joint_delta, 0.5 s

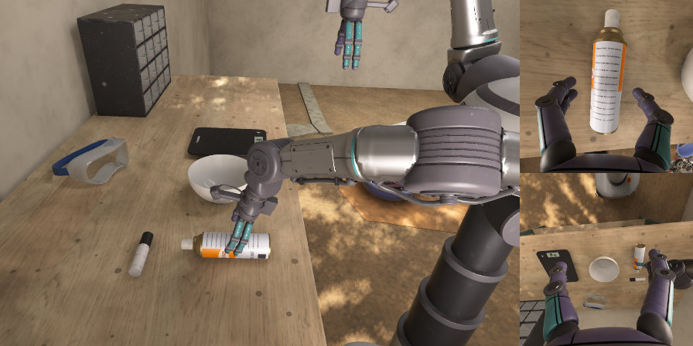R joints 165 11 29 90 -17 -82 -61, 303 -120 330, 0 0 -100, 0 100 0, 83, tips 0 -50 96, 8 49 97, -8 49 97. L joints 99 5 51 58 108 45 -38, 483 37 62, 34 -13 -93, 0 -99 14, 60, tips 0 35 96, 8 -37 97, -8 -37 97. Torso joints 405. Camera 463 477 461, -4 -85 -53, -100 1 5

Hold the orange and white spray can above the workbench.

L427464505403500489460496t500496500i500506500m500506500
